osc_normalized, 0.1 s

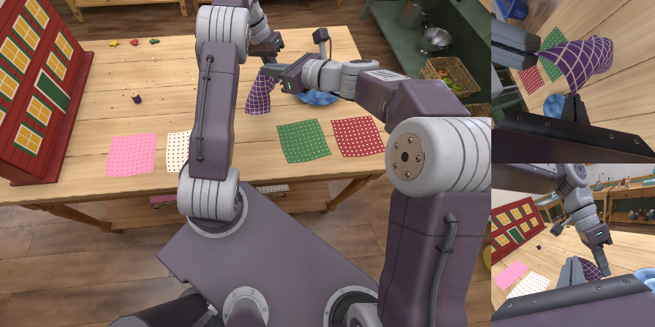R 427 323 242, 9 88 -47, 99 -11 0, 2. L 511 341 140, 14 -43 -89, -1 90 -44, 2. Camera -10 42 698, 34 28 -90, 64 -77 0

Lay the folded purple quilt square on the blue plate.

[0.000, 0.000, 0.000, 0.000, 0.000, 0.000, 0.99, 0.000, 0.000, 0.000, 0.000, 0.000, 0.000, 1.00]
